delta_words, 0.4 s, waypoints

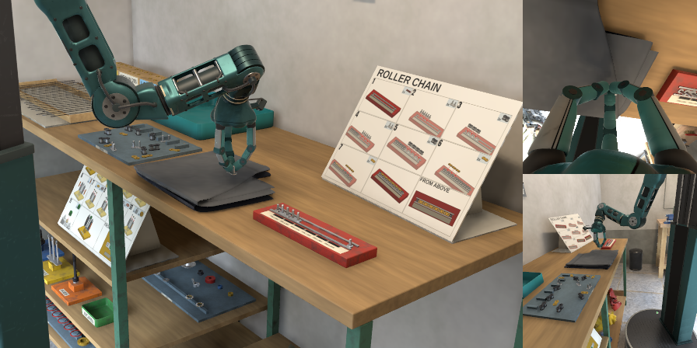R -50 475 1422, 0 100 1, 33 1 -94, 2, tips 0 -10 152, 7 4 152, -9 5 153. Base. Camera 551, 1 33 94, 100 -3 0

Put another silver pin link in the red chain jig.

R right 65 near 80 cw 2 close 2t500503499i500499500m504496497 B500500500
